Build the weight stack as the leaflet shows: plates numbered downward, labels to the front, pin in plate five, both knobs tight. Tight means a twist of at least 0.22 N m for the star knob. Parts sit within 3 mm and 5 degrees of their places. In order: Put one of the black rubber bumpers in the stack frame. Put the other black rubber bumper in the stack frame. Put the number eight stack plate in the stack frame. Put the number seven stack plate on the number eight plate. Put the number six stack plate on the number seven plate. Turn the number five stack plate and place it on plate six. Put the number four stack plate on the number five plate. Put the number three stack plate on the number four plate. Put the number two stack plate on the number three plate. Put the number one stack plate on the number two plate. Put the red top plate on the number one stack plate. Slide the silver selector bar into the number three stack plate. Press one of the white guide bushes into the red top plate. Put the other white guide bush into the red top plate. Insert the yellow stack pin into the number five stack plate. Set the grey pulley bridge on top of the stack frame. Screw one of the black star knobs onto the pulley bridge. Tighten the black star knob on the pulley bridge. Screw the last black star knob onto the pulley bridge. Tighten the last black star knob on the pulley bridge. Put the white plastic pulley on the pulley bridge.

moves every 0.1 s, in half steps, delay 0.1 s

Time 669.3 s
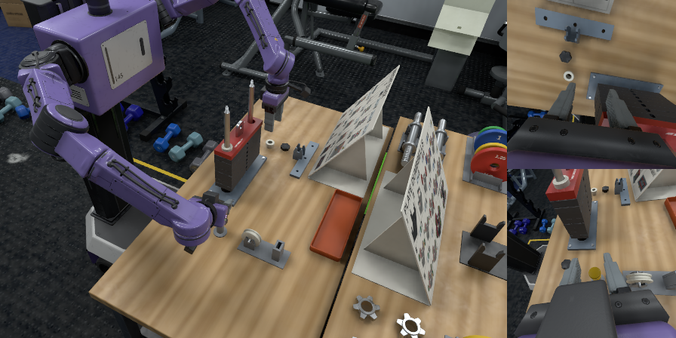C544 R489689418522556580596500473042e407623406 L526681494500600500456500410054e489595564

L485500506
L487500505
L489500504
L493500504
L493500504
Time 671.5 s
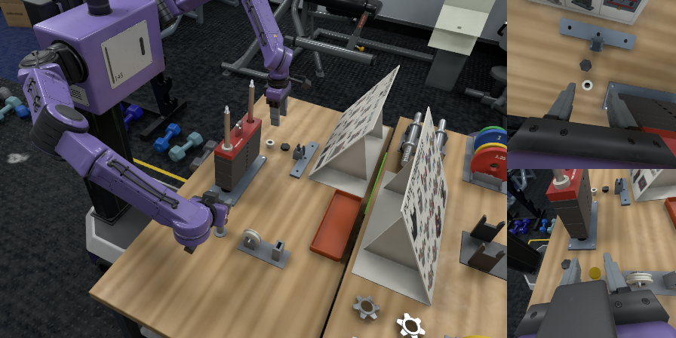C544 R489689418522556580596500473042e407623406 L533687509512599495458501409054e490593577

L491536505484494463500
L491536500483494462500
L490534503484496463500e449454419
L489534504485496465500e458472423
L488534507486496467500
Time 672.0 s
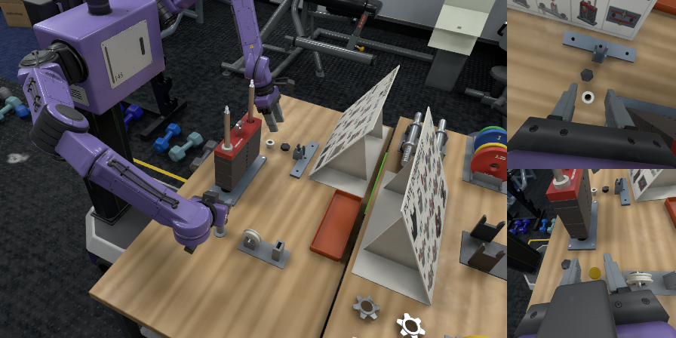C544 R489689418522556580596500473042e407623406 L532696510542589484462501407048e481583566

L489536504486496467500
L494536501484498468500
L495534499485498469500
L495532499487498473500
L496526498491500480500
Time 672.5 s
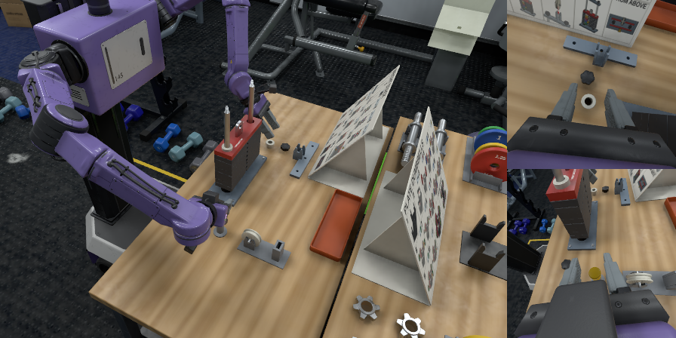C544 R489689418522556580596500473042e407623406 L529704511562575477465501406048e488592568

L497518499492500486500
L498510501
L498504501498500497500
hold
hold
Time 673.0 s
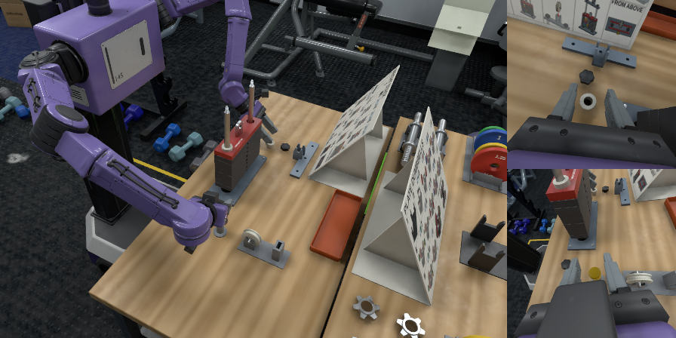C544 R489689418522556580596500473042e407623406 L529707511568568474465500406048e491597568

hold
L501502502
L501506502
L501510502
L501512502
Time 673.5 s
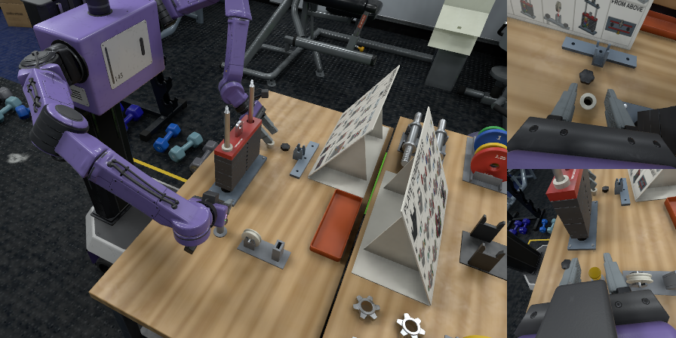C544 R489689418522556580596500473042e407623406 L529707511568568474465500406048e491598568

L501516502
L501518502
L501520502
L502520499
L500520500
